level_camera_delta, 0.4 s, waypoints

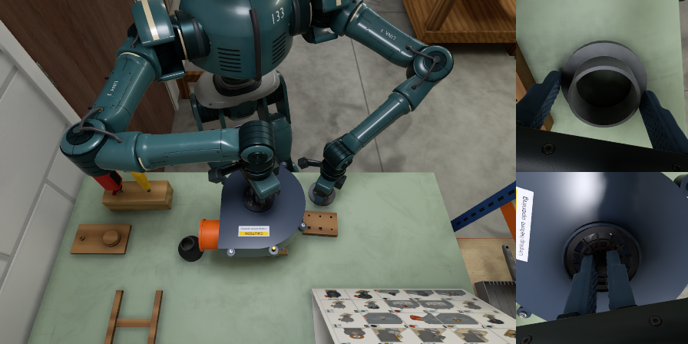R -5 628 300, 0 100 0, -50 0 87, 12. L 204 847 414, 0 100 0, 50 0 87, 79. Base. Camera 1635, -1 87 50, 100 1 0

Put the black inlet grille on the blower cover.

R500500500500500500515 L500500502500500500500
